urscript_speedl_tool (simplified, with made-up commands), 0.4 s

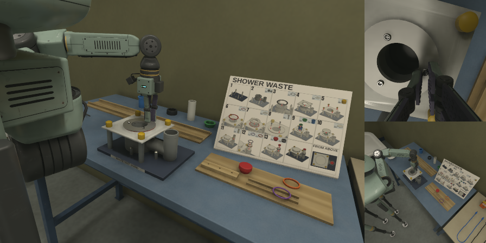R -101 283 727, 0 100 0, 31 0 95, 8. Base. Camera 1252, 3 37 93, 100 -7 0

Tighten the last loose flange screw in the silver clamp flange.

speedl(in_tool([0.001, -0.006, 0.000, 0.00, 0.00, 0.81]), a=5)
rq_move(254)
set_base([0.000, 0.000, 0.000])
